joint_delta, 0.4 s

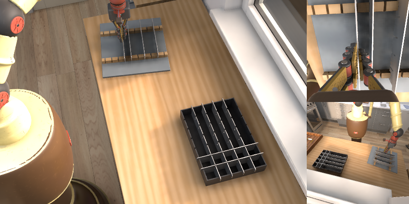R joints -38 42 23 74 0 40 -37, 563 420 76, 0 0 -100, 97 -26 0, 1. Torso joints 355. Base. Camera 274 -799 1284, 19 55 -81, 93 -37 -3

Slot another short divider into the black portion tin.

R500475493511499521500499 B500500500
